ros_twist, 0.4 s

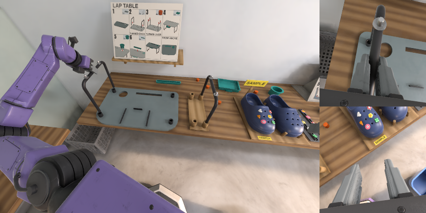R 470 -310 325, 57 -5 -82, -9 -100 0, 40. L 450 610 268, 55 19 -81, 34 -94 1, 15. Base. Head 27 49. Camera 119 37 618, 58 30 -76, 46 -89 0

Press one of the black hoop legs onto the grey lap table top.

right_twist: {linear: {x: 0.000, y: 0.000, z: 0.000}, angular: {x: 0.00, y: 0.00, z: 0.00}}
right_gripper: {position: 0.040}
left_twist: {linear: {x: -0.002, y: 0.001, z: -0.002}, angular: {x: 0.00, y: 0.00, z: 0.00}}
left_gripper: {position: 0.000}
cmd_vel: {linear: {x: 0.000, y: 0.000}, angular: {z: 0.000}}
head: {pan: 0.00, tilt: 0.00}
